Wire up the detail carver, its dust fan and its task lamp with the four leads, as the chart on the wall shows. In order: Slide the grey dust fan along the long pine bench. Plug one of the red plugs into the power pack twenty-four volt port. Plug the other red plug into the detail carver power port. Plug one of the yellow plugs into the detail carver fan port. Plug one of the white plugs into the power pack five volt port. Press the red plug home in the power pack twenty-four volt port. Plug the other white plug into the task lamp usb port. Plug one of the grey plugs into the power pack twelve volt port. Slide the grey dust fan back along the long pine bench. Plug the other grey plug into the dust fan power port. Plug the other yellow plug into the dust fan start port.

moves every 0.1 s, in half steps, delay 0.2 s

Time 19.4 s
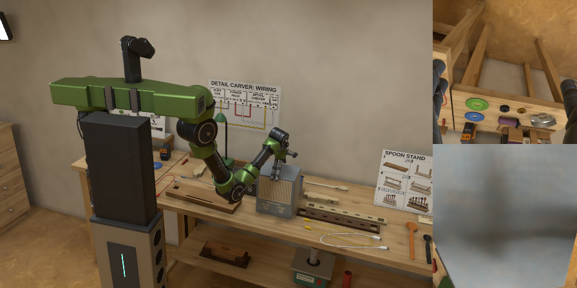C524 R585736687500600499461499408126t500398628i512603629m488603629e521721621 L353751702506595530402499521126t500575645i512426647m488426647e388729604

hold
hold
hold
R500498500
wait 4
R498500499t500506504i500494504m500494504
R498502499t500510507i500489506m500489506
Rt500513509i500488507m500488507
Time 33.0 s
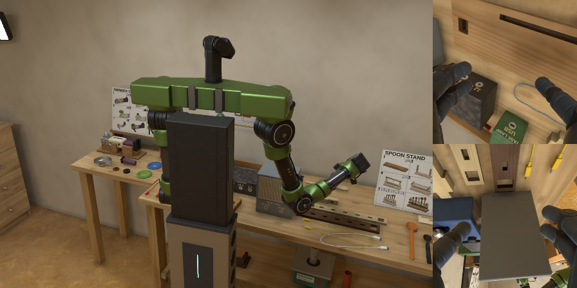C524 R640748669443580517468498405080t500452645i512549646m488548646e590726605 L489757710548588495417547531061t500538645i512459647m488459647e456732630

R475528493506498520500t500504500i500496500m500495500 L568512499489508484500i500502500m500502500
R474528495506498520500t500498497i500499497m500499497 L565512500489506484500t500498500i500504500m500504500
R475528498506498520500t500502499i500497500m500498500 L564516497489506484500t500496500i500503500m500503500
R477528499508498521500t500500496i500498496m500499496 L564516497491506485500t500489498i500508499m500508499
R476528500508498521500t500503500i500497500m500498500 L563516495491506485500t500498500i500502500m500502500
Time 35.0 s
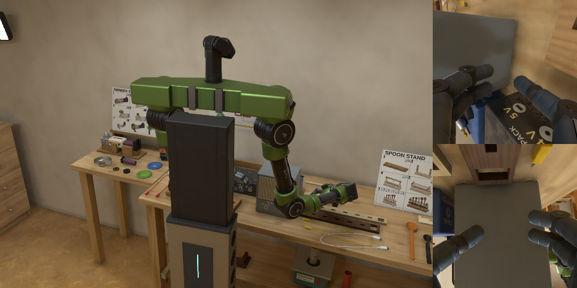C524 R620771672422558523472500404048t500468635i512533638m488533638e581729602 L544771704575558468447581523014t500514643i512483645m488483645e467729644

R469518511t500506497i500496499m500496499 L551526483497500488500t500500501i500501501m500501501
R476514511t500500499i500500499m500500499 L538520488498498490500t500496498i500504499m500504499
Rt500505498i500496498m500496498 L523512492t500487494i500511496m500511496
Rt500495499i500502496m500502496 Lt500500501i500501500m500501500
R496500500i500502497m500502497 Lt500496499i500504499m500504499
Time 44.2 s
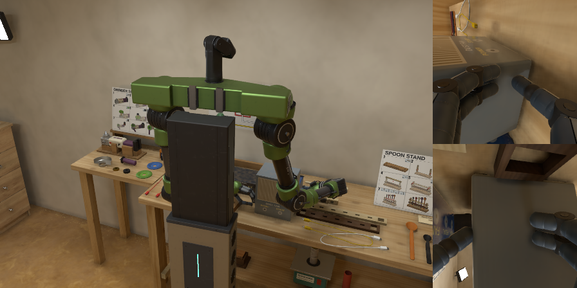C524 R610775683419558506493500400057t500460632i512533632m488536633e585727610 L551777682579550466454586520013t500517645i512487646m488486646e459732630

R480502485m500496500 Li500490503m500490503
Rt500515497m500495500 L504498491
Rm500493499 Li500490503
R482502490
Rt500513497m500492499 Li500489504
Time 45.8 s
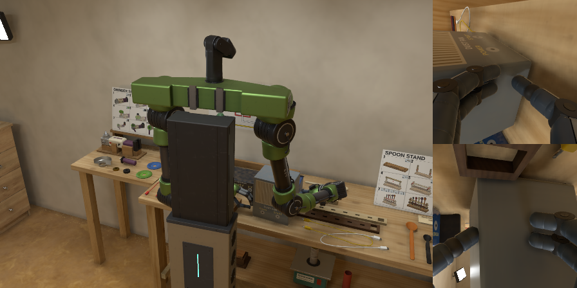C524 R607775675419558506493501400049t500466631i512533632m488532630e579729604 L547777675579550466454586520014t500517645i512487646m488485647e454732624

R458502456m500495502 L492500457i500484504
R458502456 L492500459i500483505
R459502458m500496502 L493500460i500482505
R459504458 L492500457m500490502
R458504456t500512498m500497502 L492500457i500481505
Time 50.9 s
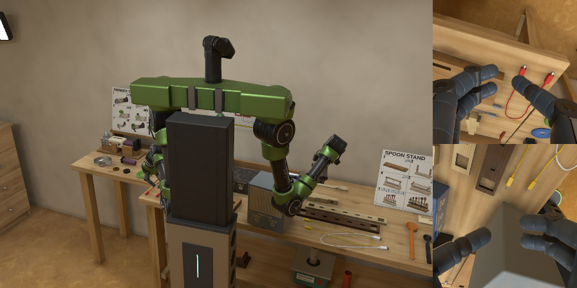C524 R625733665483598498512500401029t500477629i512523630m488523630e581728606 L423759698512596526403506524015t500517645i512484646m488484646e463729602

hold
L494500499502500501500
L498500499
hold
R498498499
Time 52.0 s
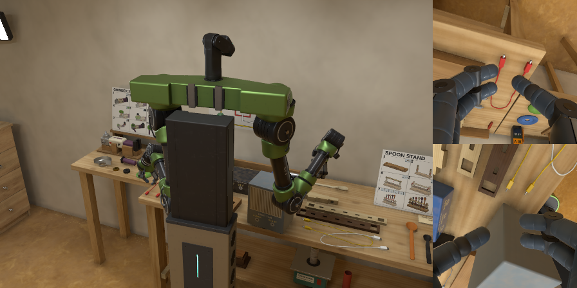C524 R626726665487599498513499401030t500476630i512523631m488523631e581723607 L418754700506595530402500522015t500517645i512484646m488484646e463724602

R498458499e497452497 L498458499e501450498
hold
L499492497
R499496497
hold
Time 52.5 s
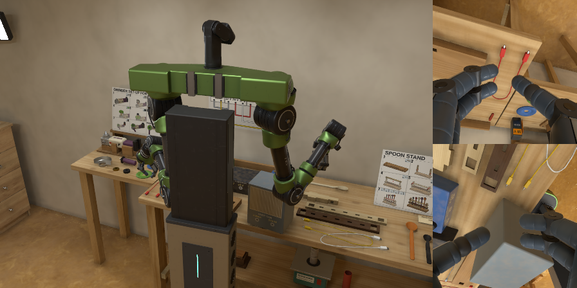C524 R626717665487599498514500401030t500476630i512523631m488523631e581715607 L418745700506595530402500522015t500517645i512484646m488484646e463715602

hold
B500502502
B502510507
B504521514
B505533522
B506544530
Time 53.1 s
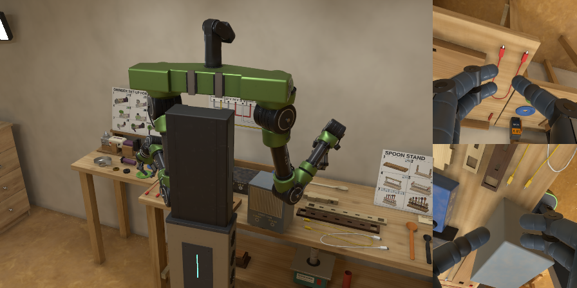C524 R623718667486599498515500401030t500476630i512523631m488523631e577715611 L415744700506595531402499520015t500517645i512484646m488484646e459715604

B507553536
B508559540
B508563543
B509566545
B508565546
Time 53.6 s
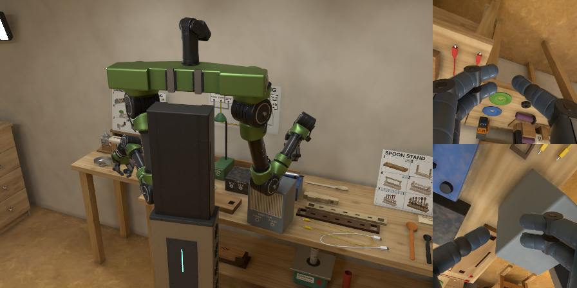C524 R587717693487599496527499404030t500476630i512523631m488523631e547715632 L376745700502595531400500508015t500517645i512484646m488484646e432715609

B508562544
B507558540
B507551535
B506542529
B505532522
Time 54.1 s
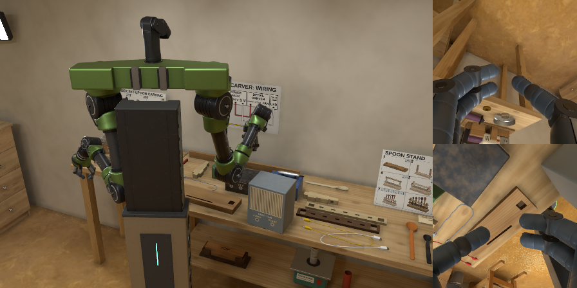C524 R538717718488599494542499409030t500476630i512523631m488523631e510715650 L329745691498595531400500492015t500517645i512484646m488484646e400715610

B503520514
B501508506
hold
hold
hold
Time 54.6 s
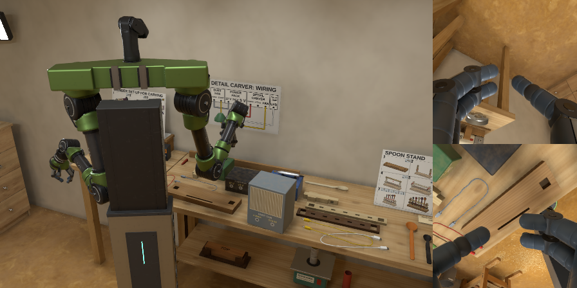C524 R520717725489599493547499412030t500476630i512523631m488523631e499715655 L313745686496595531401500486015t500517645i512484646m488484646e390715610

hold
hold
hold
hold
hold
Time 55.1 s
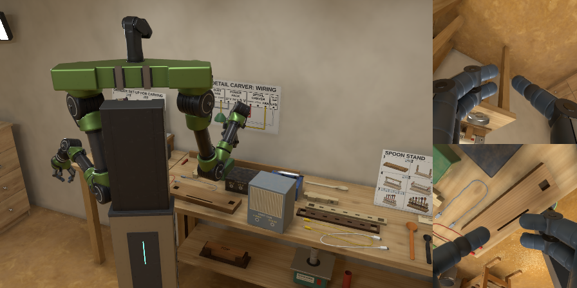C524 R521717725488599493547499412030t500476630i512523631m488523631e499715655 L314745686496595531401500486015t500517645i512484646m488484646e390715610

hold
R482504497500496500500
R458508497501492498500
R424516495503488497500
R400522494503484497500
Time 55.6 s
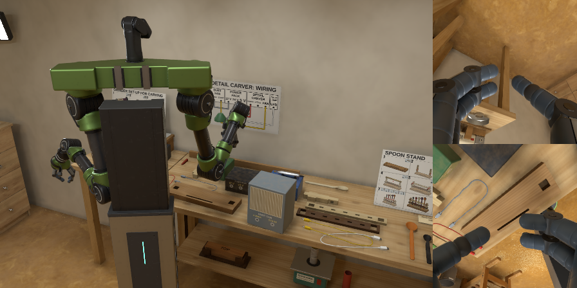C524 R520718725488599493548500412030t500476630i512523631m488523631e498715654 L314745686495595531401500486015t500517645i512484646m488484646e390715610

R386530492503480497500
R380534490503478497500
R380538490505478498500
R379540491505478498500
R383544493505478498500
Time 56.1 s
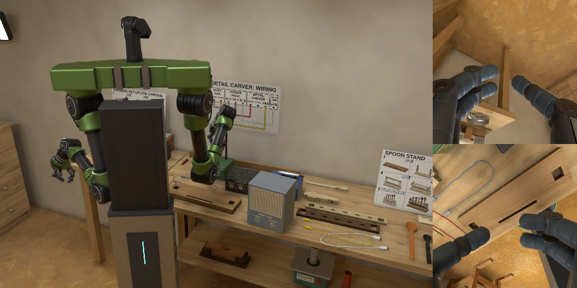C524 R499723725492599494558500419030t500476630i512523631m488523631e489717646 L314745686496595531401500486015t500517645i512484646m488484646e390715610

R383546493505478498500
R386546492503478497500
R386546492503478497500
R389550493505478498500
R391554494505478498500
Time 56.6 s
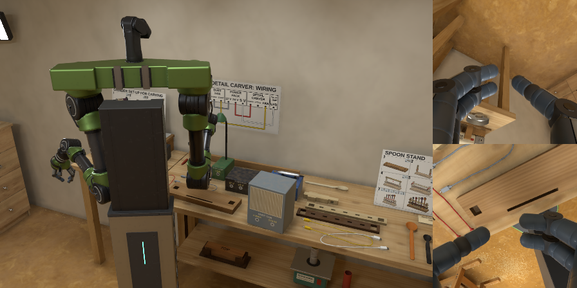C524 R476732724495600495570500429030t500476630i512523631m488523631e485718638 L314745686496595531401500486015t500517645i512484646m488484646e390715610

R392556497505478498500
R393556500505478498500
R394556502505478498500
R394556502504478500500
R395556500504478500500
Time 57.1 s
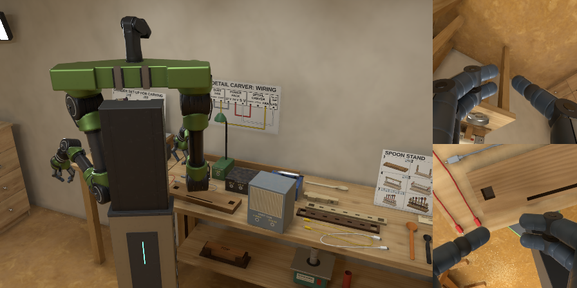C524 R454743724499600498580500440030t500476630i512523631m488523631e484718635 L314745686496595531401500486015t500517645i512484646m488484646e390715610

R397558501504480500500
R400560500503480499500
R400562500503482499500
R402570501503482499500
R403578502502482501500
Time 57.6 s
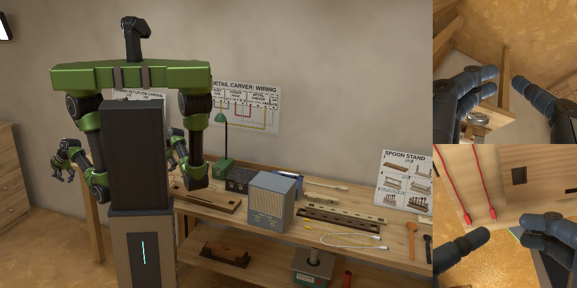C524 R433755725501600500588499453030t500476630i512523631m488523631e481718640 L313745686496595531401500486015t500517645i512484646m488484646e390715610

R405582502502484501500
R411582503501484503500
R425570502501486503500
R442556503501490503500
R466534503501494503500
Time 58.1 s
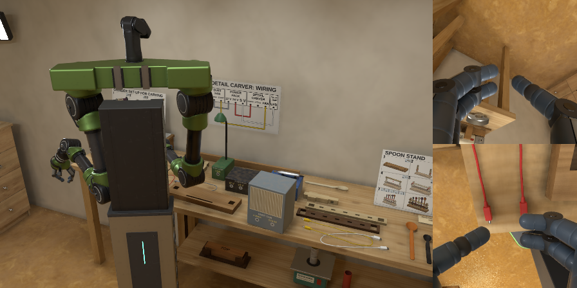C524 R413771726501600500593499464030t500476630i512523631m488523631e475717647 L313745686496595531401500486015t500517645i512484646m488484646e390715610

hold
hold
hold
R501498498
hold
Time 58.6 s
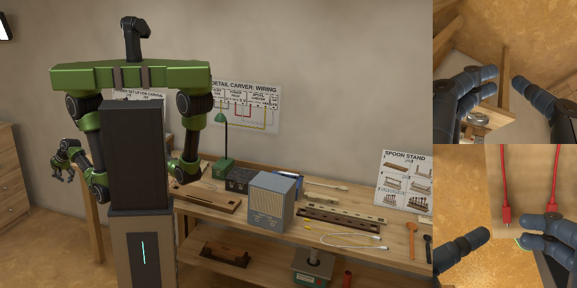C524 R407777727500600501594500467030t500476630i512523631m488523631e473716649 L313745686496595531401500486015t500517645i512484646m488484646e390715610

R501502498
R501506498498500499500
R503516497
R503524497496502498500
R504530495496504498500
R504532495496504498500
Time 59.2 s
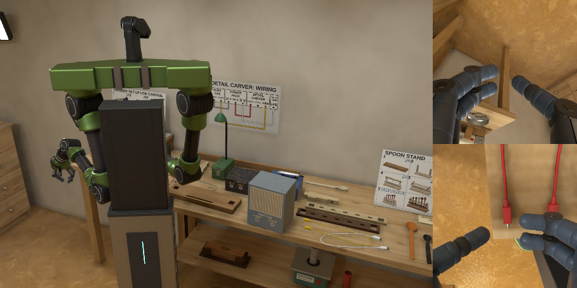C524 R407778726500600500594500467030t500476630i512523631m488523631e473716650 L313745686496595531401500486015t500517645i512484646m488484646e390715610

R506534496496504498500
R505534498496504498500
R503534497496502498500t500502499i500499499m500499499
R503534499t500504498i500497499m500497499
R500532500t500501500i500499500m500499500
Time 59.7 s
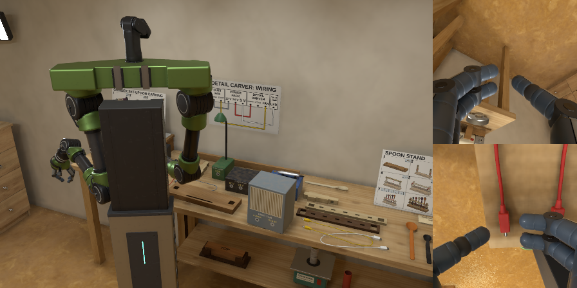C524 R408785726502600497594497465030t500476630i512523631m488523631e472716651 L313745686496595531401500486015t500517645i512484646m488484646e390715610

R500526500t500503499i500497499m500497499
R501516498t500499501i500500501m500500501
hold
R501502498t500499501
hold
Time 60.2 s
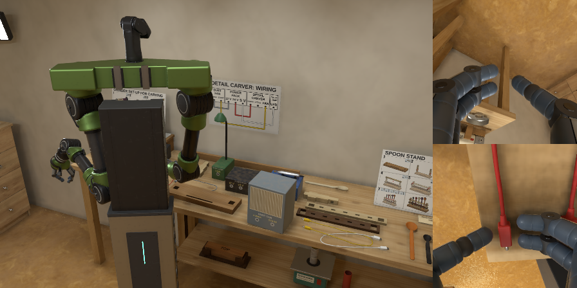C524 R408791726502600496593496464025t500479629i512521630m488521630e471715653 L313745686496595531401500486015t500517645i512484646m488484646e390715610

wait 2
R503500499
hold
Rt500499501
R503502499t500503501i500495500m500495500
Rt500505501
Rt500505500i500494499m500494499
Rt500505500i500494500m500494500
Rt500505500i500495500m500495500
